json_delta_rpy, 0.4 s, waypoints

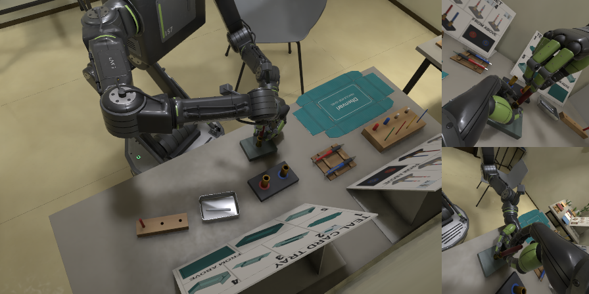R 484 -85 881, -1 0 -100, -11 99 0, 25, tips 15 27 124, 24 66 125, 7 67 125, -10 40 66, -21 39 60. L 483 -78 807, 1 -95 -31, -100 0 0, 7, tips 15 -31 124, 15 -63 126, 7 -43 74, -10 -40 66, -21 -39 60. Base. Camera 713 -633 1640, -31 45 -84, 80 60 3

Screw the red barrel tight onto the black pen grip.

{"right": {"position": {"x": -0.5, "y": 0.1, "z": -0.4}, "rotation": {"roll": 0.1, "pitch": -0.1, "yaw": 38.7}, "grip": 0.25, "thumb": {"thumb_x": 0.0, "thumb_y": 0.1, "thumb_z": 0.0}, "middle": {"middle_x": 0.0, "middle_y": -0.1, "middle_z": 0.0}, "ring": {"ring_x": -0.1, "ring_y": 0.4, "ring_z": -0.6}, "little": {"little_x": 0.0, "little_y": 0.2, "little_z": -0.4}}, "left": {"position": {"x": 0.0, "y": 0.4, "z": 0.0}, "rotation": {"roll": -0.1, "pitch": 0.0, "yaw": 0.0}, "thumb": {"thumb_x": 0.1, "thumb_y": -0.5, "thumb_z": 0.1}, "index": {"index_x": -0.2, "index_y": -0.2, "index_z": 0.0}, "middle": {"middle_x": 0.0, "middle_y": 0.0, "middle_z": 0.2}, "ring": {"ring_x": 0.0, "ring_y": 0.0, "ring_z": -0.1}, "little": {"little_x": 0.2, "little_y": 0.1, "little_z": 0.1}}, "base": {"forward": -0.1, "left": 0.0, "turn_left": 0.0}}
